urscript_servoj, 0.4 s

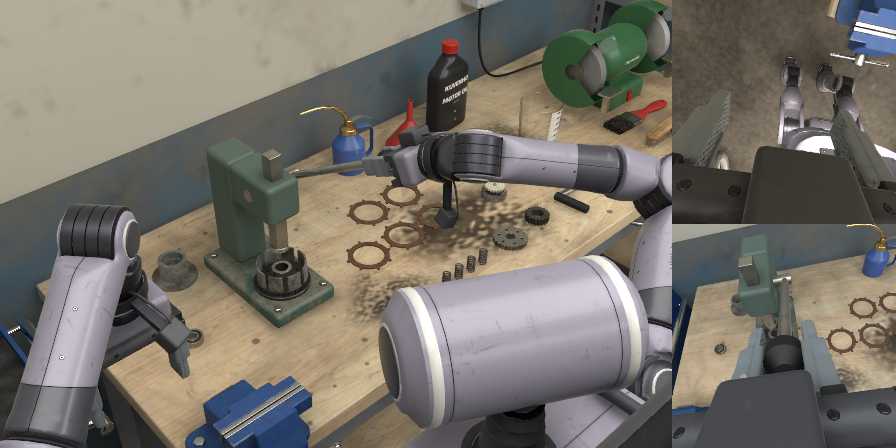R joints 138 55 -106 111 -110 67 -119, 534 -260 374, 89 0 -45, 0 -100 0, 32. L joints 144 41 -104 85 130 -115 48, 376 251 376, 0 0 -100, 0 -100 0, 94. Torso joints 380. Camera -240 466 1049, 62 -51 -60, -65 -76 -3
servoj([2.4053, 0.9548, -1.8476, 1.9402, -1.9163, 1.1762, -2.0688]) # right
rq_move(169) # right
servoj([2.5114, 0.7128, -1.8113, 1.4789, 2.2627, -2.0105, 0.8388]) # left
rq_move(0) # left
set_torso([0.380])

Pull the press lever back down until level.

servoj([2.3581, 1.0547, -1.9335, 2.1767, -1.9973, 1.1950, -1.9195]) # right
rq_move(205) # right
servoj([2.5123, 0.7130, -1.8111, 1.4769, 2.2621, -2.0123, 0.8374]) # left
set_torso([0.379])
